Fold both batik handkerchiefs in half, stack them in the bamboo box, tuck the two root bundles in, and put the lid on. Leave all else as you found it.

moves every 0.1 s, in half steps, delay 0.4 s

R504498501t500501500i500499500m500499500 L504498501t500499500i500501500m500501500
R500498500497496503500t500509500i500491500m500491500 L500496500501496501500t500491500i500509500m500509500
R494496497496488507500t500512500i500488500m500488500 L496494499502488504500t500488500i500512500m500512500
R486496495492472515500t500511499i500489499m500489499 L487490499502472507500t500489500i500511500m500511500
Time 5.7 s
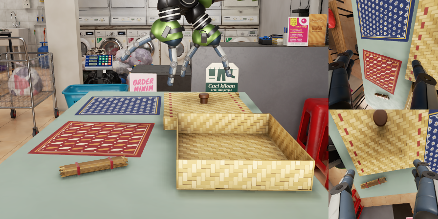C515 R531545535500600500401500512126t500425646i512574647m488574647e591463566 L486536500452588506587548490126t500575645i512426647m488426647e583472489

R475494488487456523500t500510499i500490499m500490499 L480484498505456510500t500489500i500511500m500511500
R470492486483442528500t500511500i500489500m500489500 L476480497508442512500t500489500i500511500m500511500
R467488483483434531500t500512500i500488500m500488500 L476478494509434514500t500489500i500511500m500511500
R471486484485430532500t500512500i500488500m500488500 L478480494512430514500t500489500i500511500m500511500
R475482486487428529500t500512500i500488500m500488500 L481480497513428512500t500489500i500511500m500511500
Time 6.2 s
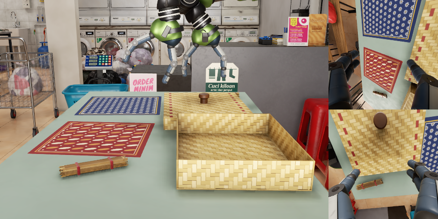C515 R527544533491599494401491494098t500441645i512557646m488557646e593464566 L483535499448586499585552506099t500559646i512443647m488443647e583472489

R481480488491426527500t500512500i500488500m500488500 L489482501516428509500t500489500i500511500m500511500
R487478491494426524500t500512500i500488500m500488500 L494482503519428506500t500489500i500512500m500512500
R494478495498426523500t500505500i500496500m500496500 L499484504520428505500t500499500i500501500m500501500
R499476499501424520500t500516497i500488498m500488498 L502484507521428503500t500490498i500508499m500508499
R504474504505424518500t500505499i500496499m500496499 L506486514524430500500t500495500i500505500m500505500
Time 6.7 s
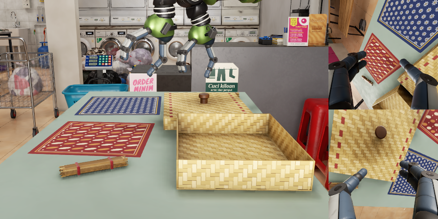C515 R520541529479595475420469448061t500460646i512539647m488539647e598469566 L478531498448582479566555551065t500542646i512460647m488460647e582471490

R508472510509424517500t500515497i500488498m500488498 L511488518527430497500t500490498i500508499m500508499
R512474516515426513500t500495501i500503501m500503501 L514488523528430496500t500479494i500517496m500517496
R515472522517426510500 L515488528529430494500t500501500i500499500m500499500
R520472529522428509500t500491502 L516488533532430491500t500508502i500495501m500495501
R521470533523428507500 L516488539533432490500
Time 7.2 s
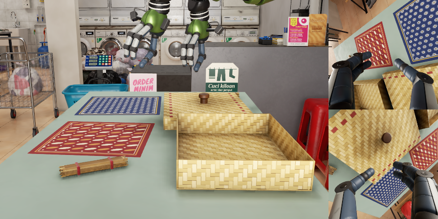C515 R520537529482592466460462417038t500473644i512528645m488528645e603474567 L479529499460586469533545583047t500532645i512468647m488468647e582470490

R523468540529430504500 L518486546536432487500
R522466547531432501500 L518484552538434485500
R522464553535434500500 L518482554539436484500
R522462556537438498500 L517480556539438484500
R522466550532448497500 L514482550535448486500
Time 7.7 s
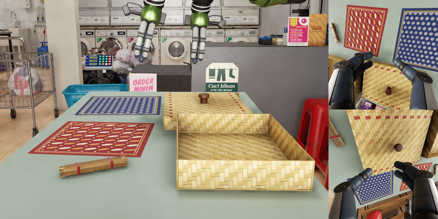C515 R524531535492596474511475404048t500467646i512532646m488532646e609479568 L482527507481595475487523596048t500533645i512468646m488468646e581470491

R517474540525462499500 L512486540528462487500
R513484525517476499500 L508490527518476492500
R506492514
hold
hold
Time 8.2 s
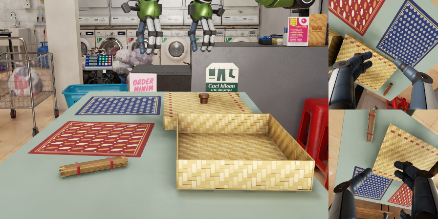C515 R528524546500600496550497414049t500466646i512532646m488532646e614482569 L485524518498600496450502587048t500534645i512468646m488468646e581470492

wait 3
R504496501 L504496501
hold
L504496501
R504498501
hold
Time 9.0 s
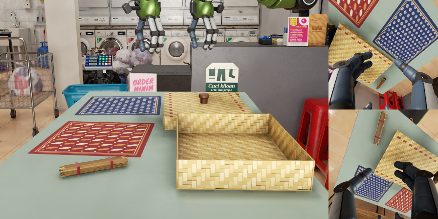C515 R528523548500600500555500416049t500466646i512532646m488532646e615483570 L485523520500600500445500584048t500534645i512468646m488468646e581470492

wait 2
B501502498
B502508494
B505516488
B507524482
B510531476
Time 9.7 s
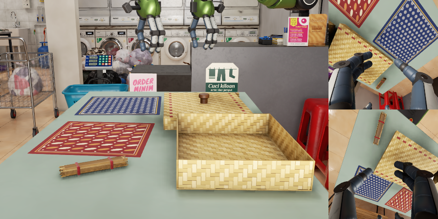C515 R529523548500600500555500416049t500466646i512532646m488532646e615483570 L486523520500600500446500584048t500534645i512468646m488468646e581470491

B512538470
B515545465
B516550461
B518554458
B519558455
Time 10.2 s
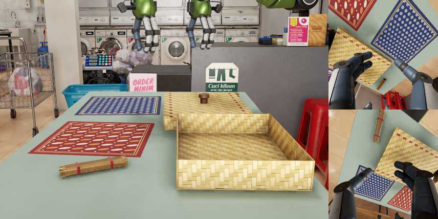C515 R525523546500600500549500413049t500466646i512532646m488532646e612483561 L480523521500600500451500587048t500534645i512468646m488468646e572470485

B521561453
B521563451
B522564450
B522564450
B521562451
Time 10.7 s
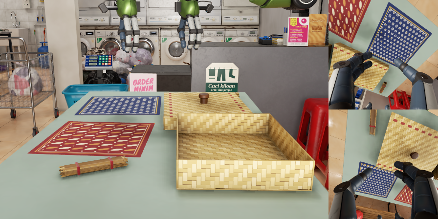C515 R513523541500600500533500406049t500466646i512532646m488532646e602483542 L465523524500600500467500594048t500534645i512468646m488468646e550470474

L504498501 B520560453
B519557455
B518553458
B516549462
B514543466
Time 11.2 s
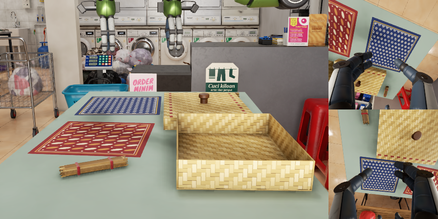C515 R501523539500600500517500401049t500466646i512532646m488532646e588483523 L450523530500600500483500599048t500534645i512468646m488468646e525470466

B512537471
B509530477
B507522483
B504514489
B502507495
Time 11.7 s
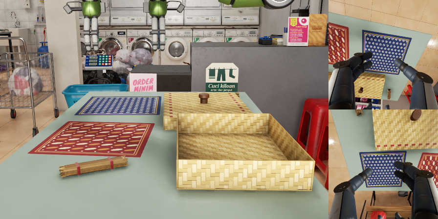C515 R491523539500600500502500400049t500466646i512532646m488532646e576483511 L440523538500600500498500600048t500534645i512468646m488468646e505470464

hold
hold
hold
hold
hold
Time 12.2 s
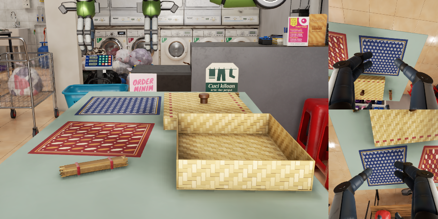C515 R488523539500600500497500400049t500466646i512532646m488532646e572483508 L436523540500600500503500600048t500534645i512468646m488468646e499470463

E495501
E475505
E443510
E409516
E383521
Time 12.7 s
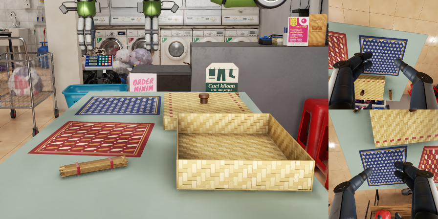C515 R488523539500600500498500400049t500466646i512532646m488532646e572483508 L436523540500600500503500600048t500534645i512468646m488468646e499470463

E371524
E376523
E396519
E429513
hold
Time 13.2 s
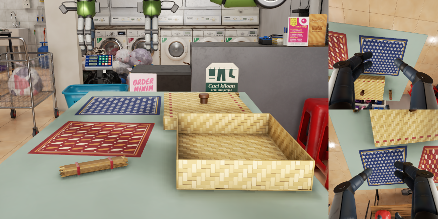C515 R488523539500600500498500400049t500466646i512532646m488532646e572483508 L437523540500600500503500600048t500534645i512468646m488468646e499470463

hold
hold
hold
hold
hold
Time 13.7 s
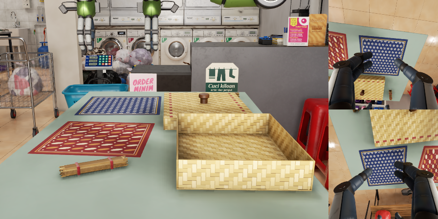C515 R488523539500600500498500400049t500466646i512532646m488532646e572483508 L436523540500600500503500600048t500534645i512468646m488468646e499470463

hold
R503502500 L504502499
R503514500e497514503 L504514499e497510503
R503530500e497530503 L504530499e497528503
R504548499e499546501 L503546500e497542503
R503560500e499552501 L501558499e496548504
R501562499e499552501 L501560499e497548503
R501558499e499550501 L501558499e497548503
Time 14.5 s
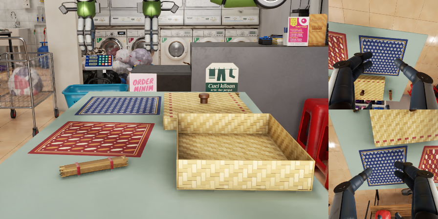C515 R488524539500600500498500400049t500466646i512532646m488532646e572485508 L437524540500600500503500600048t500534645i512468646m488468646e499472463

R501550499e497550503 L503552500e497548503
R504552499e497552503 L504552499e497548503
R503550500e497550503 L503548500e497548503
R503550500e497550503 L503548500e497548503
R503548500e496550501 L501548499e497548503
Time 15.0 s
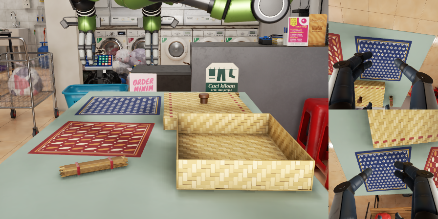C515 R488537539500600500498500400049t500466646i512532646m488532646e572496508 L436537540500600500503500600048t500534645i512468646m488468646e499483463

R503550500e496550501 L501550499e497548503
R501544499e496550501 L501544499e497548503
R501530499e494542502 L504530499e497542503
R501514499
hold
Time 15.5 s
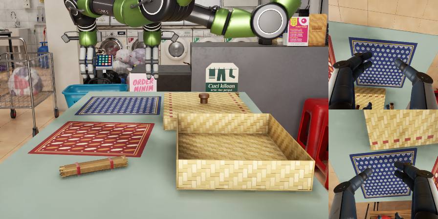C515 R488548539500600500498500400049t500466646i512532646m488532646e572508508 L437548540500600500503500600048t500534645i512468646m488468646e499494463

hold
L501500499
R503500500
hold
hold
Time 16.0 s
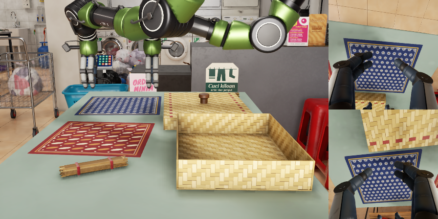C515 R488553539500600500498500400049t500466646i512532646m488532646e572513508 L437552540500600500503500600048t500534645i512468646m488468646e499500463

R503508500 L503508500
R501522499 L501520499
R500544500 L501542499
R499562501 L499560499
R499564501 L499562499
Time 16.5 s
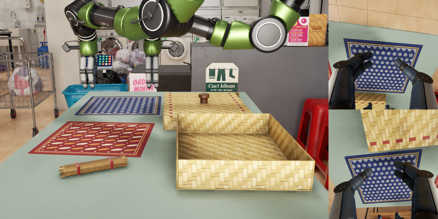C515 R488553539500600500498500400049t500466646i512532646m488532646e572513508 L436553540500600500503500600048t500534645i512468646m488468646e499500463

R500552500 L500552500500498503500
R500532500 L501532499
hold
L503502497500500500500
hold
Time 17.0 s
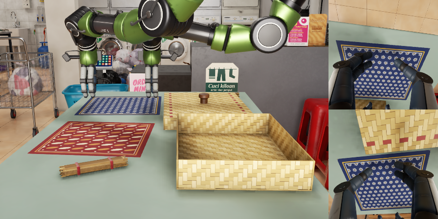C515 R487563539500600500498500400049t500466646i512532646m488532646e572513508 L436563540500600500503500600048t500534645i512468646m488468646e499499464

hold
hold
R501502499 L504500499
R501506499 L504506499
R503510497 L504512499
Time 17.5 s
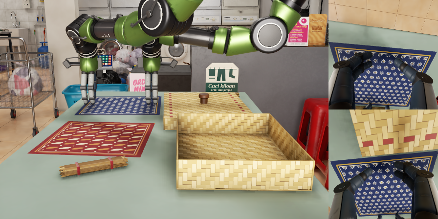C515 R487566539500600500498500400049t500466646i512532646m488532646e572514508 L436566540500600500502500600048t500534645i512468646m488468646e499499464

R503512500 L503512500
R503510500 L503508500
R503508500 L503508500
L503506497
R503504500 L503508497
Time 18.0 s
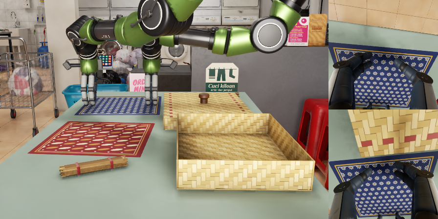C515 R487568539500600500498500400049t500466646i512532646m488532646e572514508 L436568540500600500502500600048t500534645i512468646m488468646e499499464

Rt500505500i500495500m500495500 Lt500495500i500505500m500505500
R503506500 L501506499
Rt500505500
Rt500505500i500495500m500495500 Lt500495500i500505500m500505500
Rt500505500m500495500 Lt500495500i500505500
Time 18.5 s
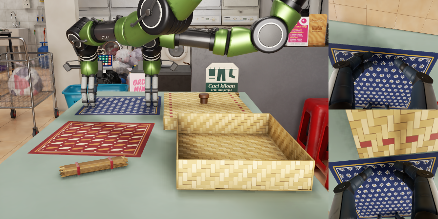C515 R487568539500600500498500400048t500467646i512532646m488532646e572513508 L436568540500600500502500600048t500533645i512468646m488468646e498498464

Rt500506500i500499500m500495500 Lt500495500i500505500
Rt500506500m500495500 Lt500500499i500505500m500501500
Rt500501499i500499500m500495500 L503506497t500501500i500505500
Ri500499500m500495500 Li500505500m500501500
R503506497i500499500m500495500 Li500505500
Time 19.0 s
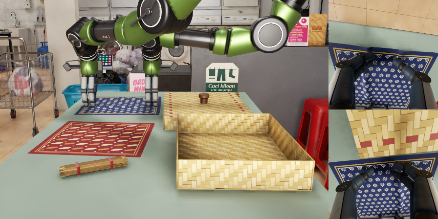C515 R487568539500600500497500400040t500470646i512532647m488524646e572513508 L436568540500600500502500600042t500530646i512474647m488468647e498498464

Rm500495500 Li500505500
Rt500500501 Lt500498500i500502500m500501500
Rm500495500 Lt500490498i500507498m500507499
Rt500503500i500498500m500498500 Lt500483495i500513496m500513497
Rt500511497i500491498m500491497 Lt500480493i500517494m500515496
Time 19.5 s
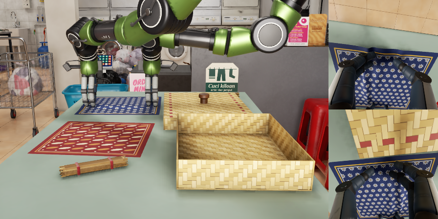C515 R487568539500600500498500400037t500471645i512531646m488519647e572513508 L436568540500600500502500600041t500531646i512476647m488469647e498498464

Rt500518494i500485497m500486495 Lt500485495i500514496m500515497
Rt500519493i500485496m500483494 Lt500491498i500509498m500513498
Rt500513495i500488497m500486495 Lt500494499i500507499m500510498
R503502500t500508498i500490498m500491498 L503500500t500495499i500506499m500508498
Rt500505499i500493499m500494499 Lt500495499i500506499m500507499
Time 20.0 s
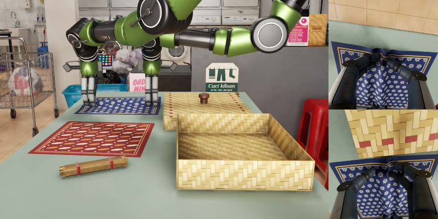C515 R487569539500600500498500400021t500481643i512524645m488513645e572514508 L436569540500600500502500600008t500511640i512491642m488481644e498498464

Rt500506499m500493499 Lt500495499i500506499
Rt500507499i500496500m500492498 Lt500494499i500507499m500504500
Rt500507498i500497500m500491497 Lt500493498i500508498m500504500
Rt500508497i500496500m500490497 Lt500492497i500509497m500504499
Rt500509496m500489496 Lt500491496i500510496m500505498
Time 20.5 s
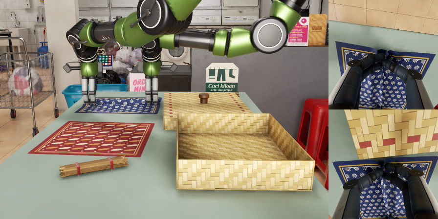C515 R487569539500600500498500400000t500492640i512510642m488503643e572514508 L436569540500600500502500600000t500506640i512496643m488493642e498498464

Ri500497499
Rt500510496m500489495 Li500510496m500505498
Ri500498499
hold
Rt500510496m500488495
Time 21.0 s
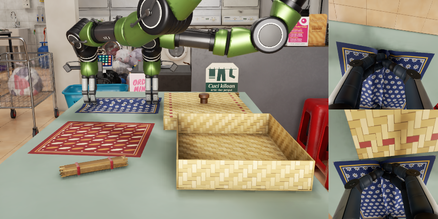C515 R487569539500600500498500400000t500492641i512505642m488502644e572514508 L436569540500600500502500600000t500506641i512496644m488494643e498498464

hold
R501498499i500498500 L503498497i500510496
R501488499t500511495 L503486497
R501468499500498500500i500497499m500487494 L503466497m500505498
R503438500 L501436499t500490496i500510496
R503414500t500511495 L503414500
R503400500 L503398500
R502398506502500499500 L502396506503500500500t500490495i500511495m500506498
R502406517507500499500t500512495i500496499 L502404517507500499500i500512495
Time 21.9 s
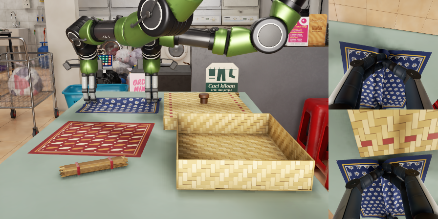C515 R487563539500600500498500400000t500493642i512505642m488502645e573514508 L436563540500600500502500600000t500506642i512497645m488494643e499500463

R503420537516500500500m500486494 L502420536516500500500
R503440561528500499500 L503440561526500499500t500489495m500507497
R505458581536500498500t500512494i500495498m500485493 L505458581536500498500
R506470591541500498500t500513494 L506470591541500498500
R504478587538500498500m500485493 L506476585540500500500i500512494
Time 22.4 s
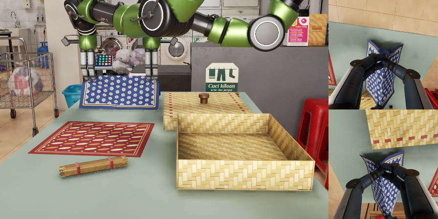C515 R487545542500600504499504400000t500493643i512505643m488503646e570512509 L436545543500600504502496600000t500506642i512497645m488494644e499499464

R504484568531500499500 L504482568531500499500
R503490546521500500500 L504490544521500500500
Ri500494498m500484493 L501494523
R502496509506500500500t500513493 L502496509
Rm500484492
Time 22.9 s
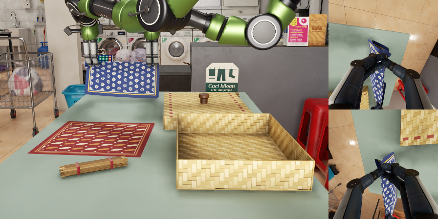C515 R488538560501596529499529404000t500493643i512505643m488502646e569511511 L436538561501596529502471596000t500506642i512497645m488494644e498496467

R503498500t500514493
hold
hold
hold
hold
